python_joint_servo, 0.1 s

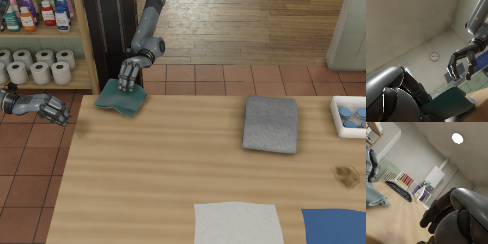R joints 40 26 -27 52 121 -68 -93, 625 -54 917, 9 65 -75, 10 75 66, 22, tips 16 28 124, 25 66 125, 6 66 125, -14 66 121. L joints -32 5 -22 102 -24 22 18, 456 114 897, 76 -29 -57, -54 20 -82, 8, tips 16 -33 124, 24 -56 126, 6 -59 126, -13 -50 121. Torso joints 757. Camera 1507 310 1803, -70 0 -71, 0 100 0
right.servo_j([0.704, 0.452, -0.477, 0.909, 2.105, -1.180, -1.629])
right.gripper.move(0.022)
right.move_thumb(0.016, 0.028, 0.124)
right.move_index(0.025, 0.066, 0.125)
right.move_middle(0.006, 0.066, 0.125)
right.move_ring(-0.014, 0.066, 0.121)
left.servo_j([-0.559, 0.087, -0.379, 1.785, -0.419, 0.380, 0.323])
left.gripper.move(0.008)
left.move_thumb(0.016, -0.033, 0.124)
left.move_index(0.024, -0.056, 0.126)
left.move_middle(0.006, -0.059, 0.126)
left.move_ring(-0.013, -0.050, 0.121)
torso.move(0.757)

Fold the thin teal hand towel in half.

right.servo_j([0.704, 0.452, -0.477, 0.908, 2.105, -1.179, -1.629])
right.move_thumb(0.016, 0.027, 0.124)
right.move_middle(0.006, 0.067, 0.125)
right.move_ring(-0.015, 0.066, 0.121)
left.servo_j([-0.567, 0.065, -0.355, 1.710, -0.386, 0.529, 0.274])
left.gripper.move(0.000)
left.move_thumb(0.020, -0.061, 0.113)
left.move_index(0.022, -0.037, 0.118)
left.move_middle(0.006, -0.049, 0.121)
left.move_ring(-0.012, -0.047, 0.119)
